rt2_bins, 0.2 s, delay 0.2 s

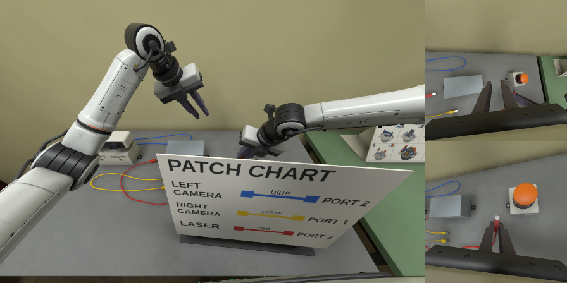R 488 -144 119, 33 21 -92, -22 -93 -30, 14. L 578 7 264, 28 -40 -87, -3 -91 41, 26. Base. Head -4 46. Camera 150 -5 557, 70 -5 -72, -7 -100 0

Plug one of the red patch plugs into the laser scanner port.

0 118 104 110 106 126 142 255 128 129 129 128 128 128 203 128 128 128 128 128
